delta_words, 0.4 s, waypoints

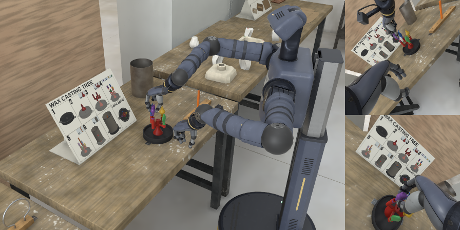R -84 919 1496, -10 99 2, -89 -10 44, 12, tips 15 32 124, 24 60 125, 6 58 125, -10 43 56, -22 42 51. L 61 924 1246, -1 100 0, 66 1 -75, 30, tips 15 -24 124, 24 -69 126, 6 -70 125, -10 -41 66, -21 -39 60. Base. Camera 1887, 0 54 84, 100 0 0

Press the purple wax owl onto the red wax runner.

R left 2 down 6 away 1 ccw 1 close 12t502520493i499490496m499491496r500499500l501500500 L right 0 open 1t500500500l500500500 B500500500
